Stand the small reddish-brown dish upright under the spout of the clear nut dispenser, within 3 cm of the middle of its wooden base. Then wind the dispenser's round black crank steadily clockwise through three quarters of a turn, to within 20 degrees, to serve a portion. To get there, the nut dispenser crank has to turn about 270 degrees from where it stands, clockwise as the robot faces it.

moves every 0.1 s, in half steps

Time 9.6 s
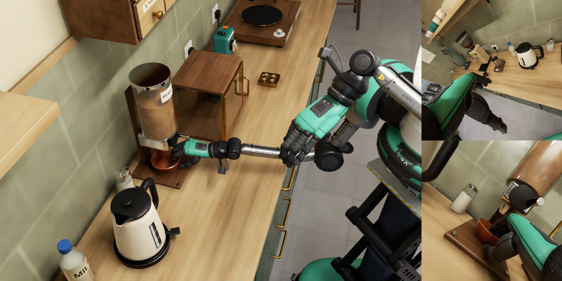C544 R455782518435575509425434511025t516526624i521567625m505567625r488572621l472565609e589765505 L545666419500600500590500543096t515512623i521394624m504394625r487393622l472396602e625647372

Rr500501500l500508500
Rr500497500l500505500
R502498499r500496500
R513486499
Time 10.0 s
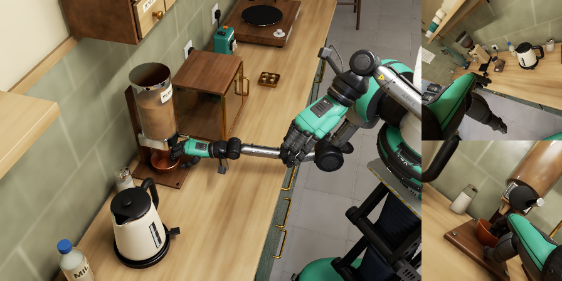C544 R455782518435575509425434511029t515525624i521569625m505569625r488570621l472571609e589765505 L545666419500600500590500543096t515512623i521394624m504394625r487393622l472396602e625647372

R531474495503502501500
R558468491508504507500
R580470488516506515500e583520471
R586472487521506521500m499500500e594518470
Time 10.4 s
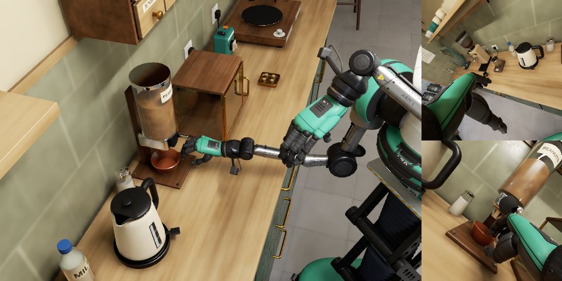C544 R468776516430570517430429508029t515525624i521569625m505569625r488569621l472571609e600768500 L545666419500600500590500543096t515512623i521394624m504394625r487393622l472396602e624647372

R580470488524506524500
R561464494524506524500
R538454502525506526500
R519444509525506526500
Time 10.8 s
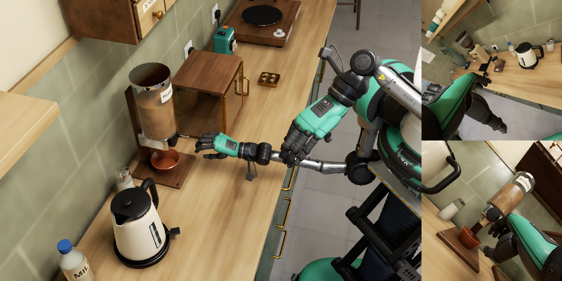C544 R479767516420552530444417497029t515525624i521569625m504569625r488569621l472571609e613769491 L545666419500600500590500543096t515512623i521394624m504394625r487393622l472396602e624647372

R509440509525504526500
R497436512525504526500
R491438513525504526500
R485446511521502521500e477500508
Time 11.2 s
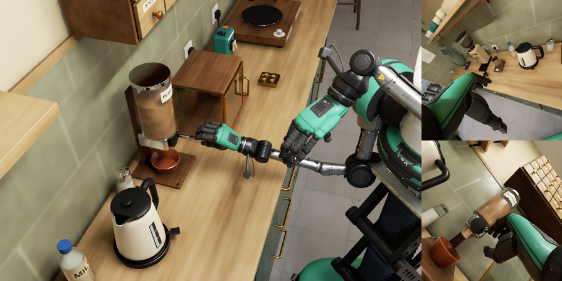C544 R478753519414531540459410483029t515525624i521569625m504569625r488569621l472571609e612768487 L545666419500600500590500543096t515512623i521394624m504394625r487393622l472396602e624647372

R484460507514500516500e479504521
R487478506508500507500
hold
hold
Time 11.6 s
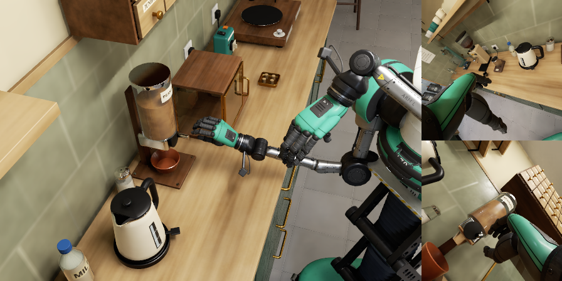C544 R476749520413525542464410478029t515525624i521569625m504569625r488569621l472571609e609768490 L545666419500600500590500543096t515512623i521394624m504394625r487393622l472396602e625647372

hold
Rt504505501m500492501r499492501l499489500
Rm501486494r500486495l501486498
R500500500m501486494r500486495l501487498
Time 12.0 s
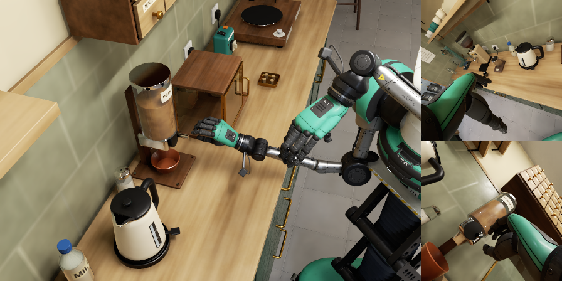C544 R476749520413525542464409478020t518529625i521569625m504559623r487559619l472560608e609768490 L545666419500600500590500543096t515512623i521394624m504394625r487393622l472396602e625647372

Rm501486493r501486494l504488496
Rm500488494r502487493l504489495
Rm500489494r502488493l505489495
Rr501491494l504492495
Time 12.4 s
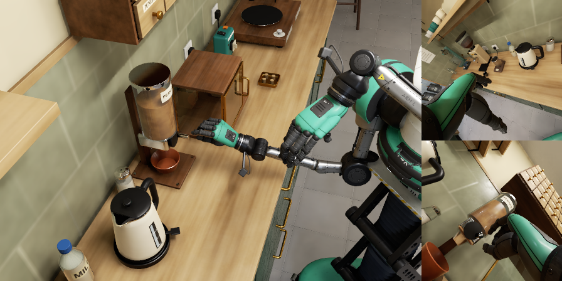C544 R476749520413525542464409478011t519530625i521569625m504544615r489543611l477547603e609768490 L545666419500600500590500543096t515512623i521394624m504394625r487393622l472396602e625647372

Rl503495496
Rl501497496
Rl501498497
hold
